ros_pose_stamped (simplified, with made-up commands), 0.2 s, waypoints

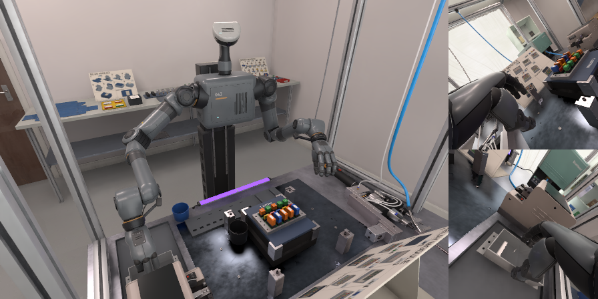R 608 -492 42, 0 0 -100, 100 9 0, 56, tips 17 10 124, 27 83 125, 6 83 125, -13 40 60. L 549 205 163, 42 -20 -88, -81 35 -47, 55, tips 17 -11 124, 27 -82 125, 6 -83 125, -16 -84 121. Base. Camera 1126 -445 692, -82 33 -47, 38 92 -3
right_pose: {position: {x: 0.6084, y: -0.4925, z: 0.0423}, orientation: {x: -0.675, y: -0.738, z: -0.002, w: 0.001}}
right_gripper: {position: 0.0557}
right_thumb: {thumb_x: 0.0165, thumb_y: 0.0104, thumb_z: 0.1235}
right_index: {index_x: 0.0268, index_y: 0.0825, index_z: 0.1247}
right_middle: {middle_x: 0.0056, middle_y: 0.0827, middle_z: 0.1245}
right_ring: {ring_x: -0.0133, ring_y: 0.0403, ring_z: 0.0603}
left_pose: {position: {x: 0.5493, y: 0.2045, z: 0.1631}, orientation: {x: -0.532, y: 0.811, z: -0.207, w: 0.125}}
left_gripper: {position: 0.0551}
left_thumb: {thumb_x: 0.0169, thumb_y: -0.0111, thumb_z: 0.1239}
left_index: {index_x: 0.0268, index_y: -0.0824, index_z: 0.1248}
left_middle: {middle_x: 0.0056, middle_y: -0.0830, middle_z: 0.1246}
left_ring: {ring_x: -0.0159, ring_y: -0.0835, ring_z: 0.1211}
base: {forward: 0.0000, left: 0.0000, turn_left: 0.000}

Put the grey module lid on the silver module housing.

right_pose: {position: {x: 0.6085, y: -0.4925, z: 0.0491}, orientation: {x: -0.675, y: -0.738, z: -0.001, w: 0.001}}
right_gripper: {position: 0.0411}
right_thumb: {thumb_x: 0.0177, thumb_y: 0.0287, thumb_z: 0.1215}
right_index: {index_x: 0.0259, index_y: 0.0726, index_z: 0.1238}
right_middle: {middle_x: 0.0056, middle_y: 0.0726, middle_z: 0.1226}
right_ring: {ring_x: -0.0132, ring_y: 0.0408, ring_z: 0.0582}
left_pose: {position: {x: 0.5491, y: 0.2047, z: 0.1631}, orientation: {x: -0.532, y: 0.811, z: -0.207, w: 0.125}}
left_gripper: {position: 0.0552}
left_thumb: {thumb_x: 0.0170, thumb_y: -0.0109, thumb_z: 0.1239}
left_index: {index_x: 0.0266, index_y: -0.0833, index_z: 0.1248}
left_middle: {middle_x: 0.0056, middle_y: -0.0827, middle_z: 0.1247}
left_ring: {ring_x: -0.0163, ring_y: -0.0839, ring_z: 0.1211}
